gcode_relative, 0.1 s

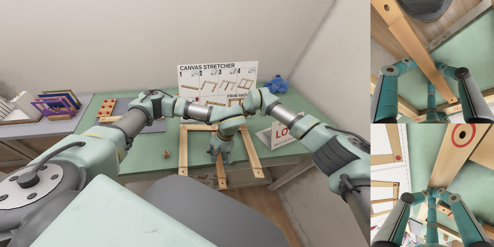R 605 62 882, 9 37 -93, -96 -23 -18, 0, tips 0 -6 146, 4 3 146, -5 2 147. L 427 41 872, 0 0 -100, -44 90 0, 47, tips 0 17 148, 32 -21 147, -33 -22 147. Base. Head 27 48. Camera 94 35 1421, 59 30 -75, 45 -89 0

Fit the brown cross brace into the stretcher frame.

T1 G91 G1 X0.0 Y0.0 Z0.0 A0.0 B0.0 C0.0 S47.9
T2 G91 G1 X1.4 Y1.2 Z-1.4 A0.0 B0.0 C0.0 S32.7
